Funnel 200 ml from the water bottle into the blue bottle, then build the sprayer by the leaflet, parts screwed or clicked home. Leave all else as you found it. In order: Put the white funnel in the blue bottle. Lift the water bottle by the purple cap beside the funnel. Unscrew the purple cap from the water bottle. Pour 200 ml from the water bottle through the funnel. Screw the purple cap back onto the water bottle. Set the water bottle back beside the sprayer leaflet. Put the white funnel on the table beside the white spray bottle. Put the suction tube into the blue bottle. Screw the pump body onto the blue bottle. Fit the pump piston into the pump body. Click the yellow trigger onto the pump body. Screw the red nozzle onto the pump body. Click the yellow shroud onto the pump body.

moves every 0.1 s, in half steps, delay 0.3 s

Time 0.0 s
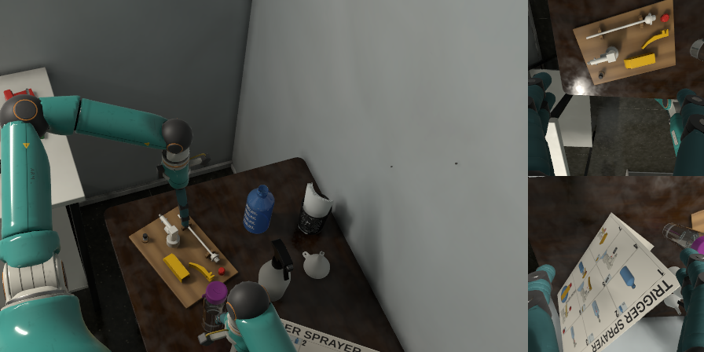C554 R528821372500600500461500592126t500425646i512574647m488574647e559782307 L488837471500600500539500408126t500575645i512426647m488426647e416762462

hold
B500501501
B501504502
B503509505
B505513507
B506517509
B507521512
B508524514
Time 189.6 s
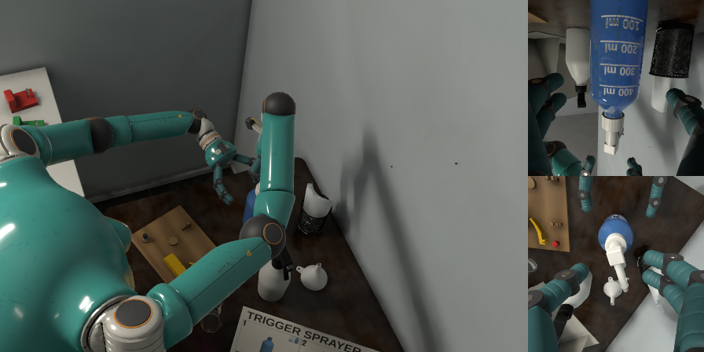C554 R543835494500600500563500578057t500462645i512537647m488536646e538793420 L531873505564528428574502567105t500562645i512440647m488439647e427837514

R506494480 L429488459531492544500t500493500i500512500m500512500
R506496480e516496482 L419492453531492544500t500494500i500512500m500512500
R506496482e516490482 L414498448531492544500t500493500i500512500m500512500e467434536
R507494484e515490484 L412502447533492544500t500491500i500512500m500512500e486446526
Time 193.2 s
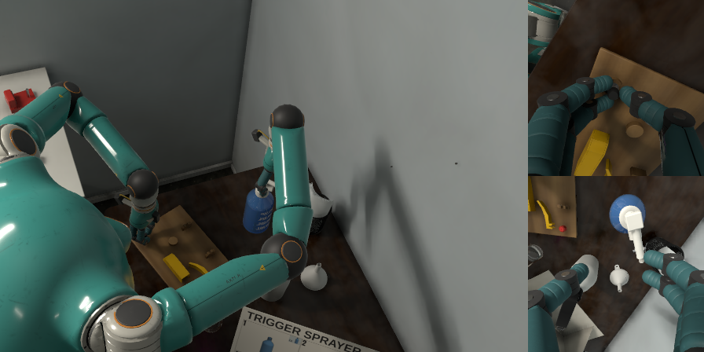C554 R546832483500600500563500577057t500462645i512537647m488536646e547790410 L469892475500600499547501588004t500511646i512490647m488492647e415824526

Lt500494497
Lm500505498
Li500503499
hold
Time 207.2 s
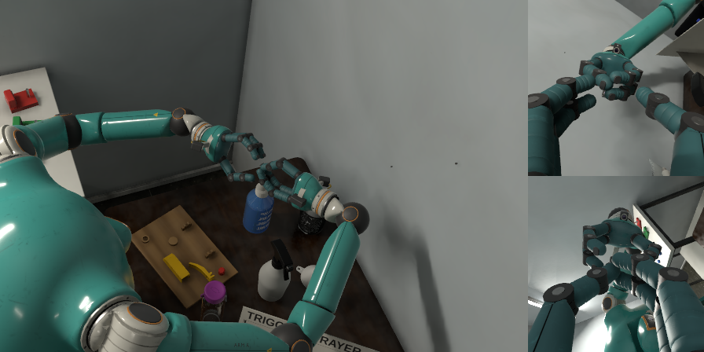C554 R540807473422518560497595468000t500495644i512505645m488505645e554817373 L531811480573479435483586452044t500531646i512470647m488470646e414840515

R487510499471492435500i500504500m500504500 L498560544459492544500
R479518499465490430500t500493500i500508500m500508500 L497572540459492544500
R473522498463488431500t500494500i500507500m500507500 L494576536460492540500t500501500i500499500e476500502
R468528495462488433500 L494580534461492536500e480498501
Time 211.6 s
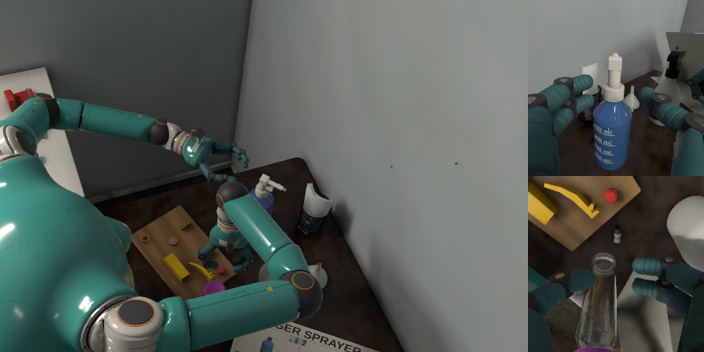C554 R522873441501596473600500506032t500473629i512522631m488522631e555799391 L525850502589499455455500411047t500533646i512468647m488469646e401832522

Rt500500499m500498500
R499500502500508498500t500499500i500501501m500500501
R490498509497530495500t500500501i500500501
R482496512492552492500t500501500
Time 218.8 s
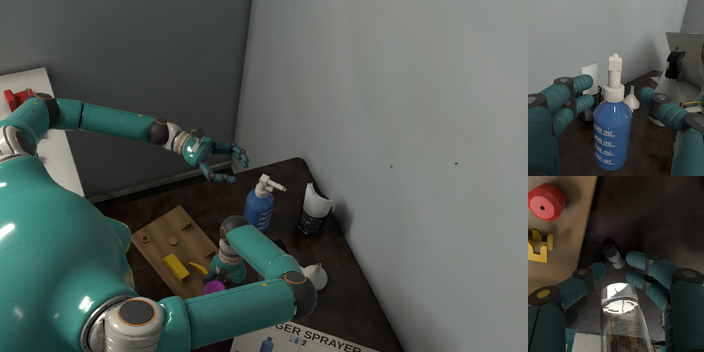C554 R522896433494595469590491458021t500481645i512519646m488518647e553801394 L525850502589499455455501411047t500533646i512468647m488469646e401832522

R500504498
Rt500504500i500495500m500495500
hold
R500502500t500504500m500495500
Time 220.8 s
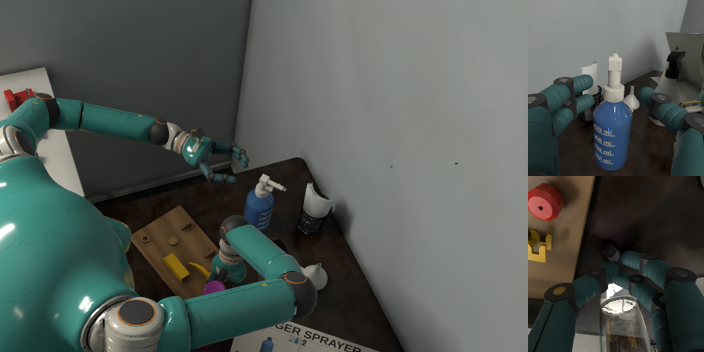C554 R522895433495595469590491458000t500494645i512514647m488503646e553801394 L525850502589499455455501411047t500533646i512468647m488469646e401832522

hold
R496506499498500492500t500504498i500494498
R493506497499500486500t500502499i500497499m500499499
R493506497500500484500t500499500i500501500m500501500
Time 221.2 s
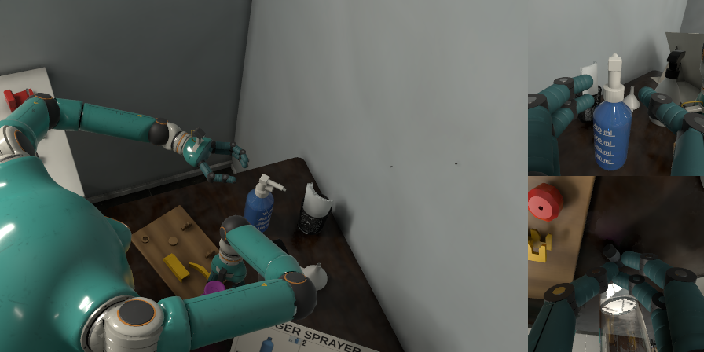C554 R522895433495595469590491458000t500494645i512514647m488503646e553801394 L525850502589499455455501411047t500533646i512468647m488469646e401832522

R498506499500500484500t500498500i500502500m500502500
R498504499500500490500t500496500i500503500m500503500
Rt500495501i500504500m500504500
Rt500491501i500505500m500509500
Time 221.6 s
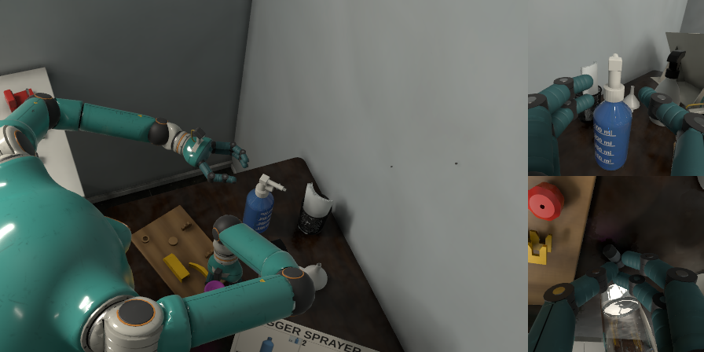C554 R522896433505595468589481457000t500494645i512515647m488504646e552801398 L525850502589499455455501411047t500533646i512468647m488469646e401832522

Rt500496501i500494499m500498500
Ri500494499
Rt500497502i500494500m500496501
Ri500498500m500497500
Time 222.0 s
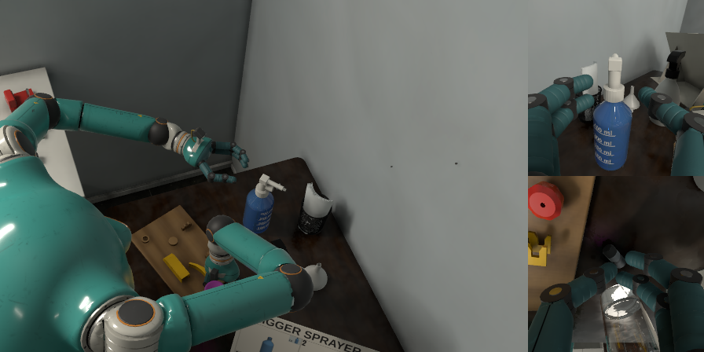C554 R522896433508595468588479457006t500491644i512519647m488510646e551801398 L525850502589499455455501411047t500533646i512468647m488469646e401832522

Rt500500501i500498499m500499499
Rt500503499i500495498m500497498
Rt500504498i500494498m500496498
Rt500505498i500494498m500496498
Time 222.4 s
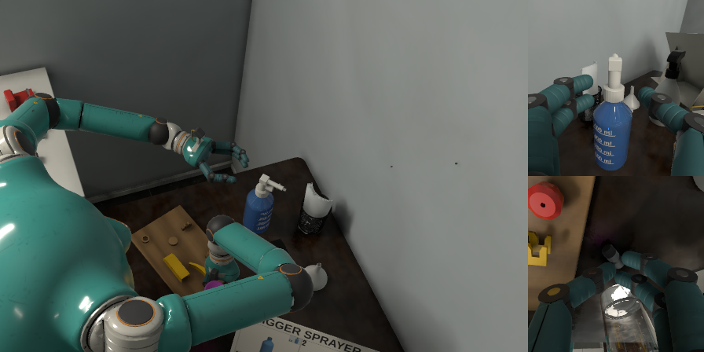C554 R522896433508595468588479457001t500491644i512514647m488505647e551801398 L525850502589499455455501411047t500533646i512468647m488469646e401832522

Ri500494498
Rt500503499m500498499
Rt500501500i500495499m500499500
hold
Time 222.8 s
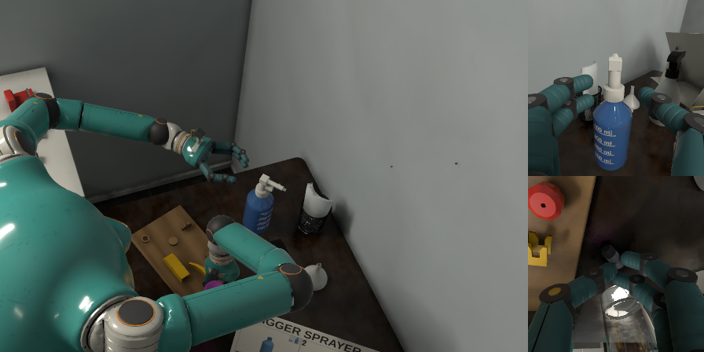C554 R522896433507595468588479457000t500493644i512513647m488502645e551801398 L525850502589499455455501411047t500533646i512468647m488469646e401832522

hold
Rt500502499i500495498
hold
hold
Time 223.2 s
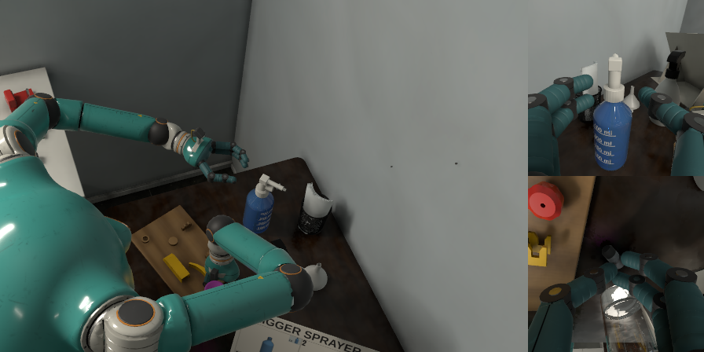C554 R522896433508595468588479457000t500493644i512513647m488503645e551801398 L525850502589499455455501411047t500533646i512468647m488469646e401832522

hold
hold
hold
R500498500
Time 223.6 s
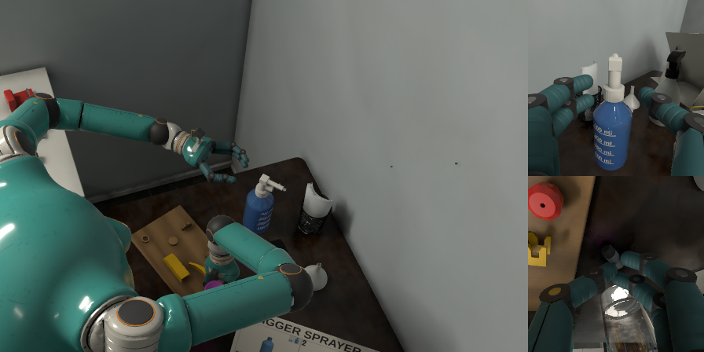C554 R522896433508595468588479457000t500493644i512513647m488503645e551801398 L525850502589499455455501411047t500533646i512468647m488469646e401832522

R500494500
R500488500
R500484502
R499480504
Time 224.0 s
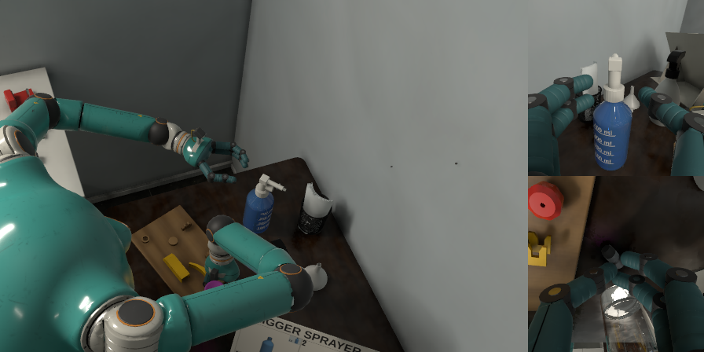C554 R522896433507595468588479457000t500492644i512513647m488502645e551800398 L525850502589499455455500411047t500533646i512468647m488469646e401832522

R499478506
R497476507
R497478507
R499488504
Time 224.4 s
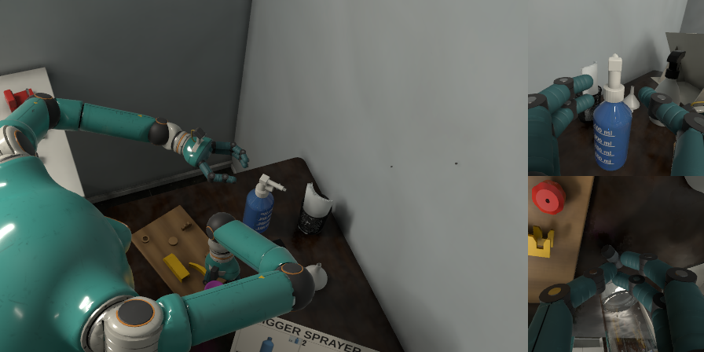C554 R521892434508595468588479457000t500492644i512513647m488502645e552798398 L525850502589499455455501411047t500533646i512468647m488469646e401832522

hold
R500500500
hold
hold
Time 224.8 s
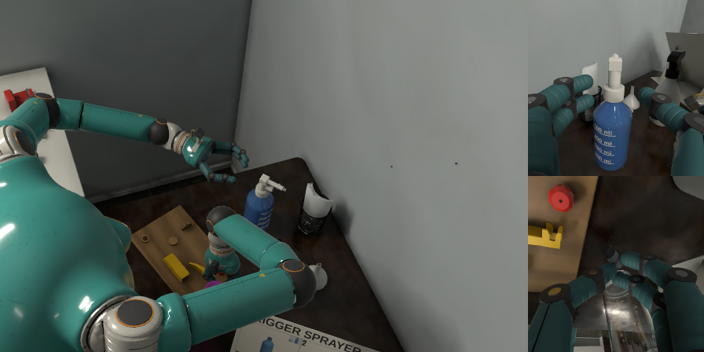C554 R521888435507595468588479457000t500492644i512513647m488502645e552796399 L525850502589499455455501411047t500533646i512468647m488469646e401832522

hold
hold
R496468511
R493438522500498502500e499460513 L497504497502504501500t500499500
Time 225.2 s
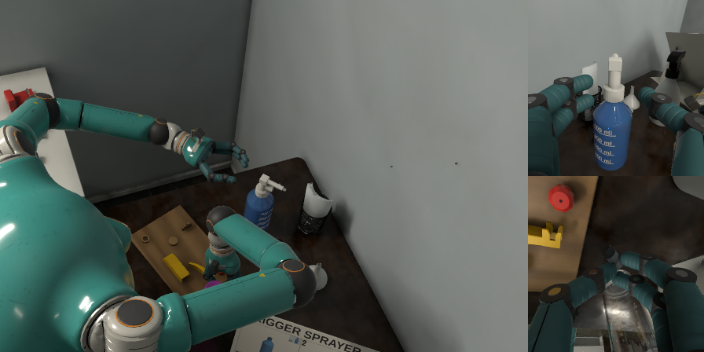C554 R521888435507595468588479457000t500492644i512513647m488502645e552796399 L525850502589499455455501411047t500533646i512468647m488469646e401832522

R486436528501492506500 L489512486507516504500t500496499i500503499m500503499
R478450530501486512500 L482522475512528509500t500497500i500503500m500503500
R474464531502482518500 L475530465518538514500t500498500i500502500m500501500
R475476535505480519500 L470536458520544516500t500496499i500504500m500503500
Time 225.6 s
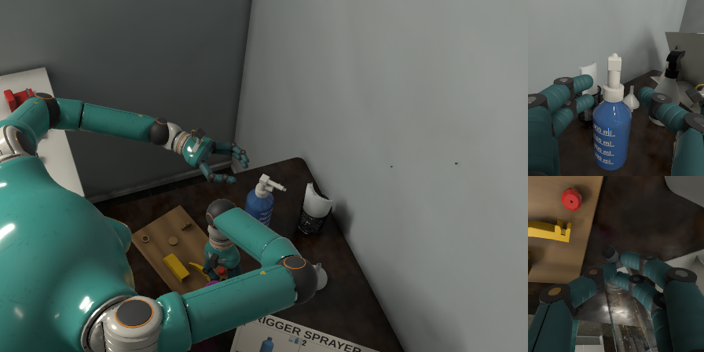C554 R520880438507595469589480459000t500492644i512513647m488502645e552790400 L525850502588500452452502412047t500532646i512468647m488469646e402830523

R478488538507480523500 L466542452520546514500t500496500i500505500m500504500
R483500543510480524500 L466544452519544512500t500496500
R490508545510480524500 L466544450519540510500t500497500i500504500m500504500
R494512546510480526500 L466542450516538509500i500502500m500502500
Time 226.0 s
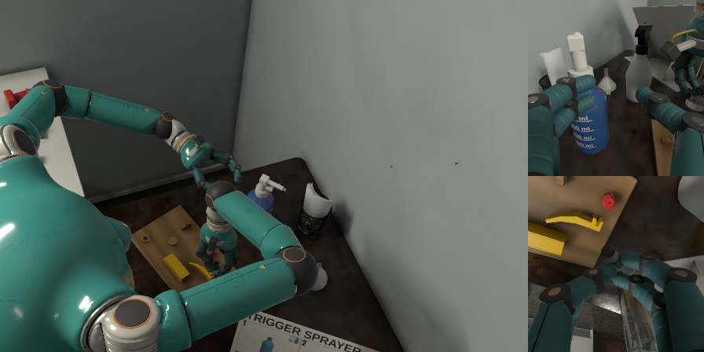C554 R515872446499596472596493471000t500492644i512513647m488502645e551789402 L518858493570516430429506430039t500528645i512472646m488472646e409822528

R500514551513478528500 L465544448515534505500t500498500i500502500m500502500
R506516552515478527500 L470542450513528501500
R506510534510486518500 L483528469508516500500t500495499i500504499m500503499
R502502510505494505500t500503499m500498499 L494508491502506500500t500499500i500501500m500500501
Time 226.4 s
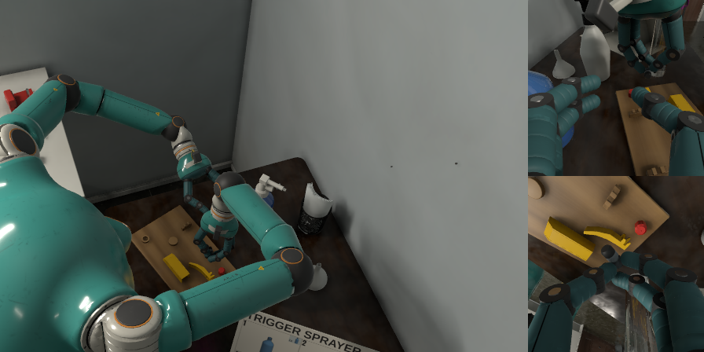C554 R512874456483596478598514487000t500492644i512513647m488502645e550795404 L510868482545530416411509456031t500525645i512477646m488476646e416820528

Rt500503499i500498500 L500500500500502500500t500497500i500503500m500503500
R500500500500502500500t500501502i500498501m500502501 L500500500500500500500t500502501i500499501m500500501
hold
Rt500501501i500498501m500501501 Li500498500
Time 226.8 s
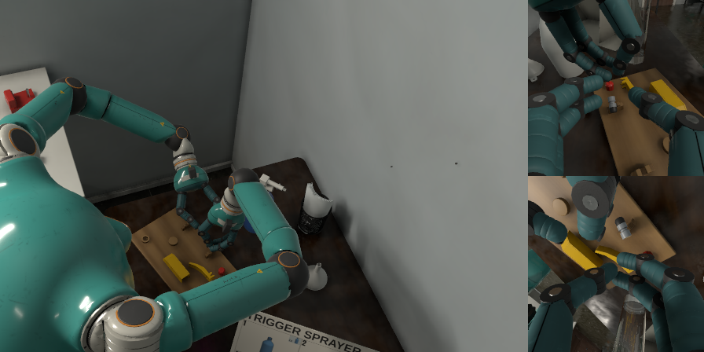C554 R513876462475595482597525497000t500494643i512509645m488502645e549798404 L506873476536533413407511466027t500522645i512479646m488477646e418821527

Rt500499500
Rt500503499i500499500m500497499
Rt500506497i500496498m500494497
R501496496t500507497 L500500502506504492500t500501500i500499500m500499500
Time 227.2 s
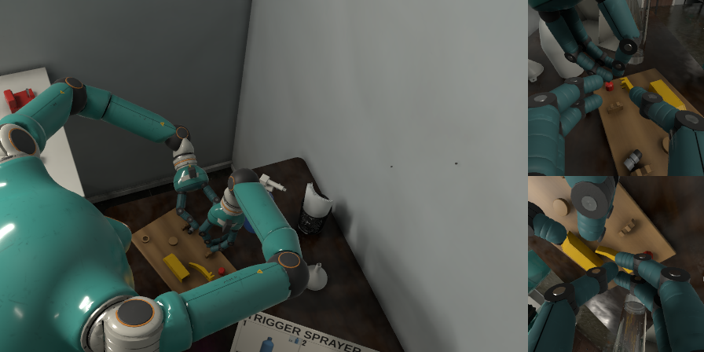C554 R513876462475595482597525496000t500494645i512507646m488505647e549798404 L506873476536533413407511466028t500523645i512478647m488478647e418821527

R505478485t500502499i500499499m500499499 L499498506528518471500
R509462475t500495500i500504500m500505500 L500496508546532450500t500501500
R510456471t500488501i500510501m500511501 L500496508553538445500t500501500
R509458469t500492501i500506501m500507501 L498502509556542450500i500499500m500499500
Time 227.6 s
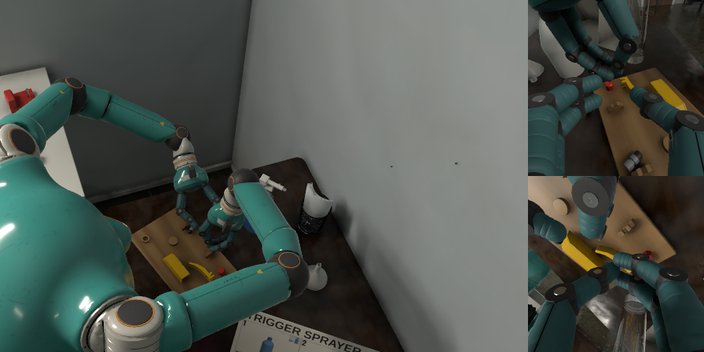C554 R513875461475595482597525496000t500496644i512505646m488503646e550797402 L506873477535536413407517469029t500524645i512477646m488477647e418820528

R509460469t500491501i500508501m500509501 L494508512558546458500
R511462469m500506500 L494512510559548464500t500501500
R513462468t500494500i500506500m500507500 L494518508563552469500
R512462471t500496500i500504500 L493520506564554477500
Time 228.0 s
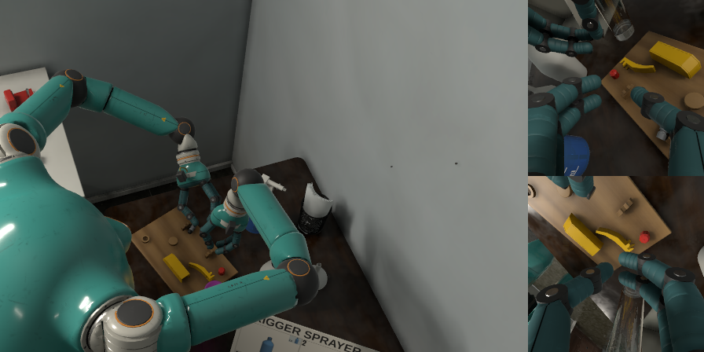C554 R515865455475595483597525496008t500487645i512512646m488512647e554791395 L505873479528557423419557512031t500525645i512476646m488476647e420813530

R512464473t500496500i500504500m500504500 L493518504562556484500
R514466474 L491514504559560488500
R513468474 L491512504558564495500
R513468476t500499500i500501500m500501500 L490510502557566499500
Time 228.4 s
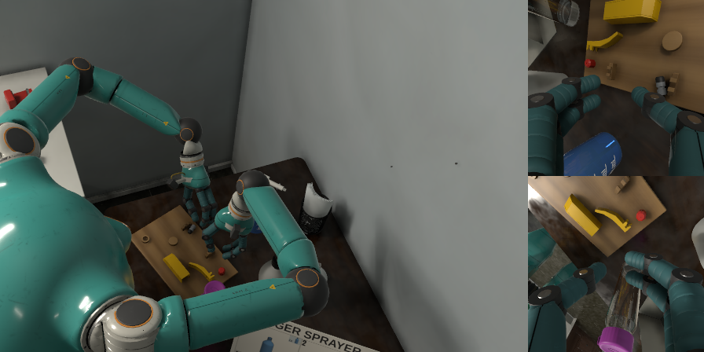C554 R518857448475595483597525496022t500480646i512519647m488519647e557786388 L504878481517583447449554567032t500525645i512476646m488476647e427803531

R513468478e505474478 L490508500558566503500
R510472481 L491506498550556505500
R506486488 L496502499530532503500
hold
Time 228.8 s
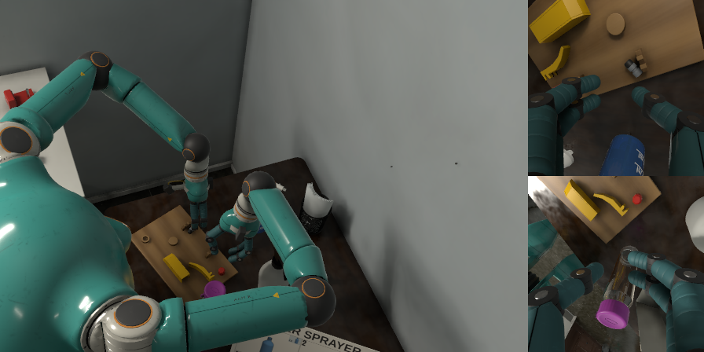C554 R521850442475595483597525496026t500478646i512521647m488521647e559781382 L501881483503598482493518598033t500525645i512476646m488476647e441796528

hold
hold
L500514500498500500500
L500528498498502500500
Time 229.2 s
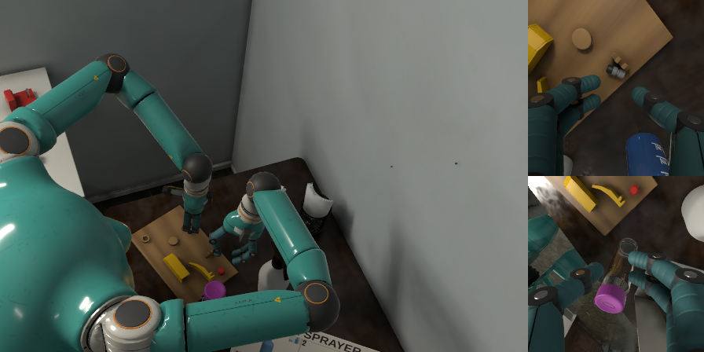C554 R522847440475595482597525496026t500478646i512521647m488521647e559780380 L500882483500600501514499599033t500525645i512476646m488476647e446794525

L500534498
L502532500500502500500
L500532500
L500530500500502498500
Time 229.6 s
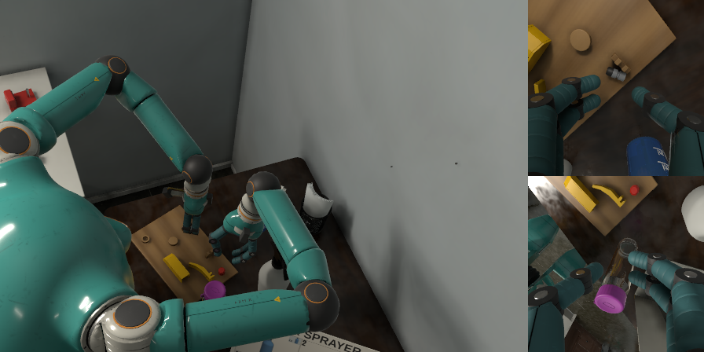C554 R522847440475595482597525496026t500478646i512521647m488521647e559780380 L500886483499600500514500599033t500525645i512476646m488476647e446797524

L500518500
hold
L500500500
hold
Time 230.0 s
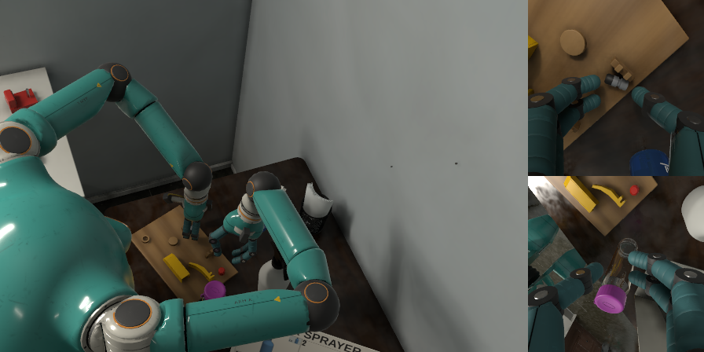C554 R522847440475595482597525496026t500478646i512521647m488521647e559780381 L500892483500600500516500599033t500525645i512476646m488476647e446801524

hold
L500502500
L500504500
L500506500
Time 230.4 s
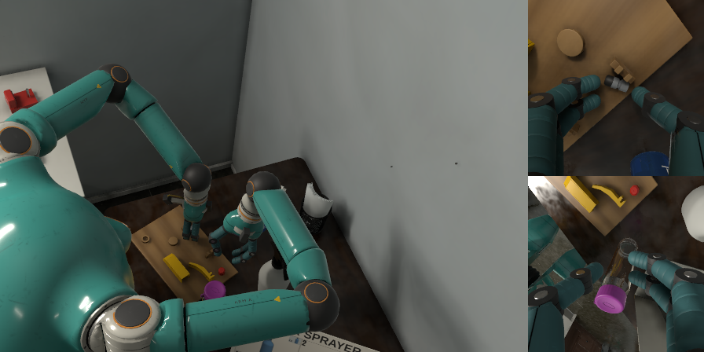C554 R522847440475595482597525496026t500478646i512521647m488521647e559780380 L500892483500600500516500599033t500525645i512476646m488476647e446801524

L500506500
L500506500500502502500
L500506500
L500506500500500500500
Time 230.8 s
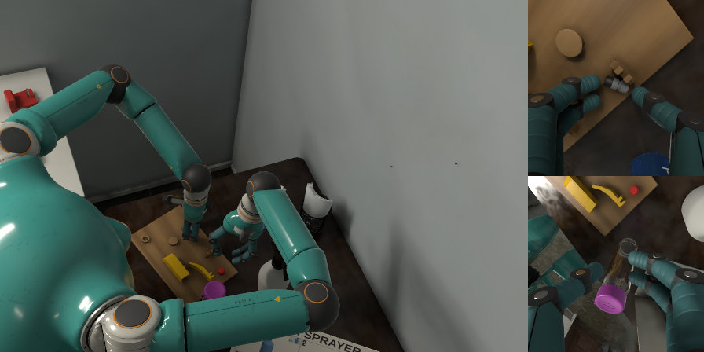C554 R522847440475595482597525496026t500478646i512521647m488521647e559780380 L500893483500600500516500599033t500525645i512476646m488476647e446802523

L498506500
L500500500
Lt500499500
L500500500
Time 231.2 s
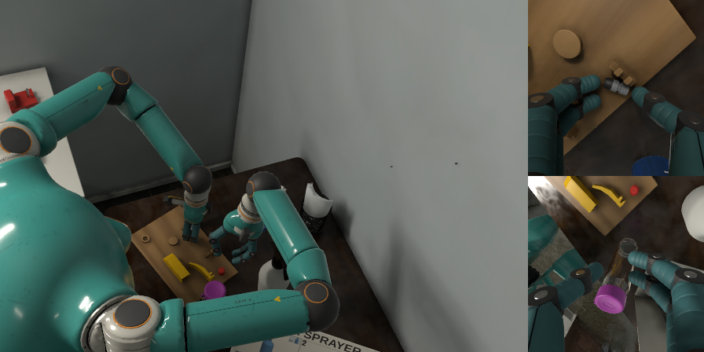C554 R522847440475595482597525496026t500478646i512521647m488521647e559780380 L500894483500600500516500599032t500525645i512476646m488476647e447802523

hold
hold
hold
L500500502496500501500t500499500i500501500m500502500
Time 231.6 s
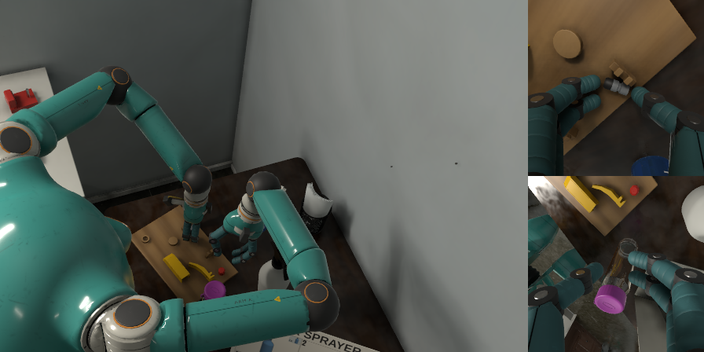C554 R522847440475595482597525496026t500478646i512521647m488521647e559780381 L500894483500600500516500599032t500525645i512476646m488476647e447802523

L500500502492500500500t500495499i500504499m500504499
L500500502494500499500t500495499m500505499
Lt500501500i500501500m500499500
Lt500503501i500499501m500498501
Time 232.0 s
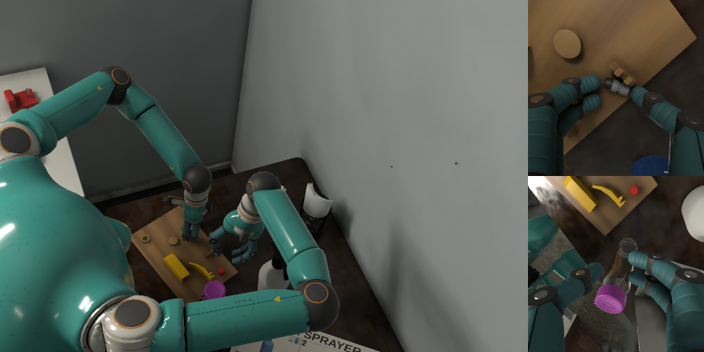C554 R522847440475595482597525496026t500478646i512521647m488521647e559780380 L500894483499600498516502599030t500524645i512476646m488477647e446802524

Lt500498501i500502501m500503501
Li500504500
Lt500496500i500505500m500506500
Lt500495500i500505500m500506500
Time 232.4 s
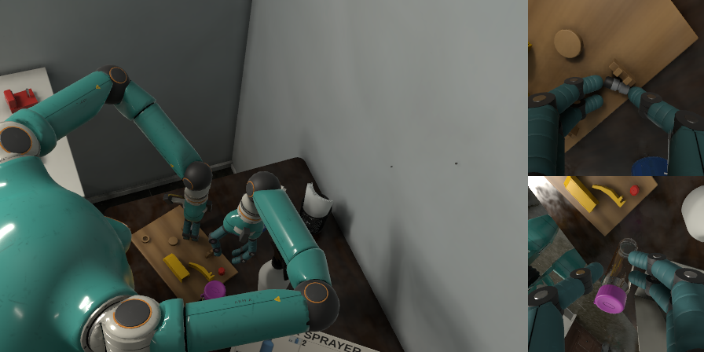C554 R522847440475595482597525496026t500478646i512521647m488521647e559780380 L500894483500600496516504599027t500522645i512478646m488478647e445802524

Lt500497499i500502499m500502499
Lt500495498i500504498m500503498
hold
Lt500494498i500506498m500503499
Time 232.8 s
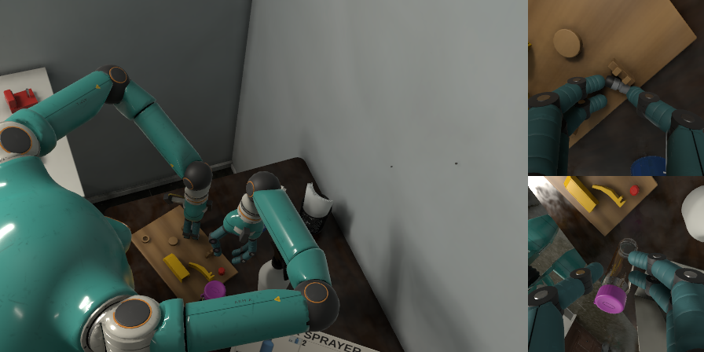C554 R522847440475595482597525496026t500478646i512521647m488521647e559780380 L500894483500600496516504599020t500519646i512481647m488485647e445802524

hold
hold
L505500497500494500500i500507498
L510498491500488502500
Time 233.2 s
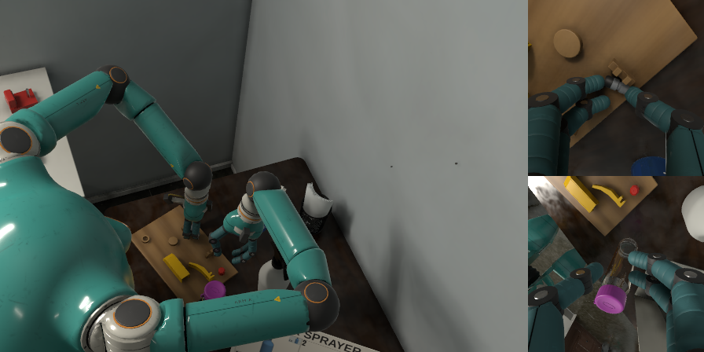C554 R522847440475595482597525496026t500478646i512521647m488521647e559780380 L500894483500600496516504599017t500518645i512480647m488487645e445802524

L512498489500480500500
L511498487500472500500
L509500488500464500500
L509500488500460500500
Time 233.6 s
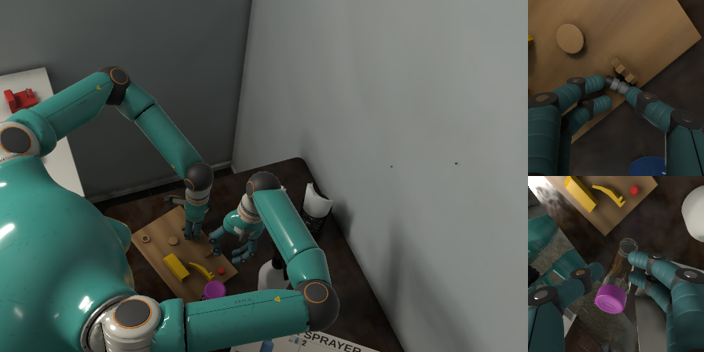C554 R522847440475595482597525496026t500478646i512521647m488521647e559780380 L502894482499600496510504599016t500518645i512480647m488488645e447803523

L509500488500456500500
L509500488500456500500
L508502490500464500500
L507504494500474500500
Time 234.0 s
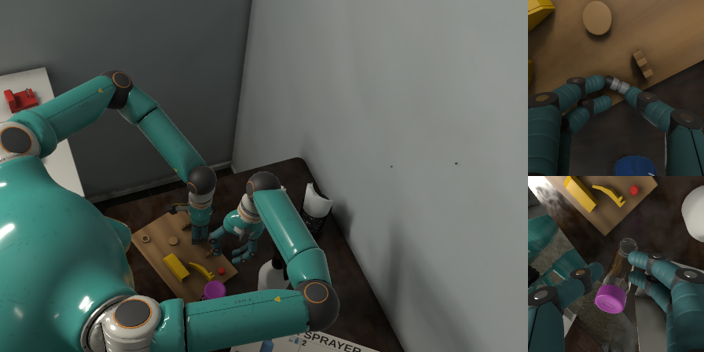C554 R522847440475595482597525496026t500478646i512521647m488521647e559780380 L504894479500600496482504598016t500518645i512480647m488488645e448805521

L503502497500486500500
Lt500497499i500505499
Lt500499500i500502500
Lt500501500i500499500m500499500
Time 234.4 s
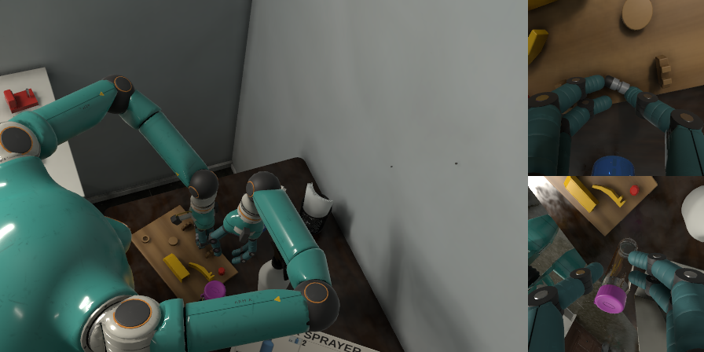C554 R522847440475595482597525496026t500478646i512521647m488521647e559780380 L505894477501600496458504591016t500518645i512480647m488488645e449807520

Lt500502500i500498500m500498500
Lt500504500i500497500m500496500
Lt500505500i500496500m500495500
Lt500507500i500495500m500490501
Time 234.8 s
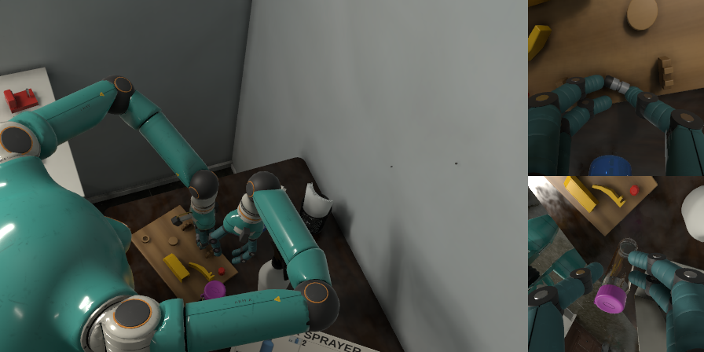C554 R522847440475595482597525496026t500478646i512521647m488521647e559780380 L505894477501600496458504591018t500519645i512479647m488488645e449807520

Lt500508500i500498499m500491501
Lm500493501
Lt500505501
L500498500t500504501i500499501m500497501
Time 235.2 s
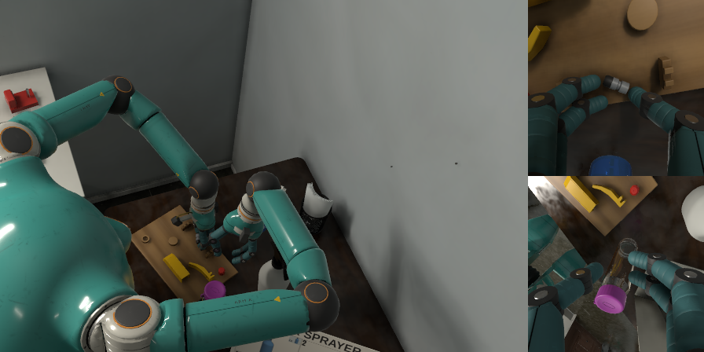C554 R522847440475595482597525496026t500478646i512521647m488521647e559780380 L505894477501600496458504591030t500524645i512475647m488481646e449807520

L500486500i500499501e501484504
L502470500i500499500m500497500
L502464500t500499500i500499500m500498500
L498466499i500498500m500498500
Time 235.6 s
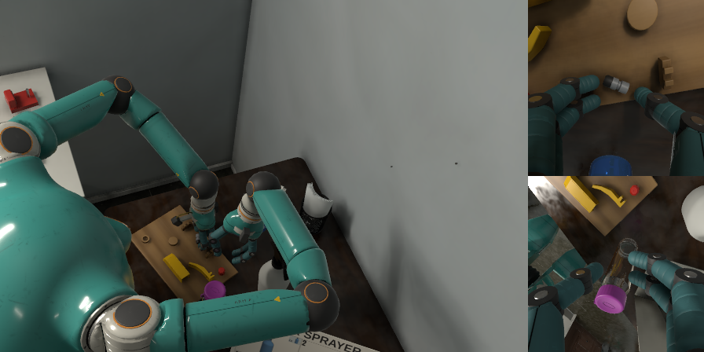C554 R522847440475595482597525496026t500478646i512521647m488521647e559780380 L505894477501600496458504591038t500530646i512474647m488475647e449806520

L500464500
L500466500i500499500
L500478500
hold
